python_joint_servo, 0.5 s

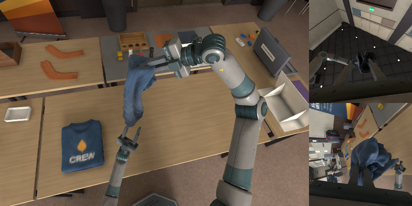R joints 115 45 -66 86 -73 77 -77, 670 -181 768, 53 63 -57, -50 -32 -81, 12. L joints 25 1 -41 74 4 56 -157, 624 -101 354, 30 -47 83, 84 55 1, 60. Torso joints 800. Base. Camera 281 13 1253, 41 -28 -86, -46 -89 7
right.servo_j([2.015, 0.778, -1.146, 1.509, -1.269, 1.336, -1.344])
right.gripper.move(0.012)
left.servo_j([0.436, 0.019, -0.710, 1.294, 0.065, 0.970, -2.748])
left.gripper.move(0.060)
torso.move(0.800)
base.move(0.000, 0.000, 0.000)

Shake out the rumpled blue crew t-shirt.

right.servo_j([2.013, 0.779, -1.145, 1.512, -1.270, 1.330, -1.343])
right.gripper.move(0.007)
left.servo_j([0.437, -0.021, -0.697, 1.263, 0.065, 0.997, -2.771])
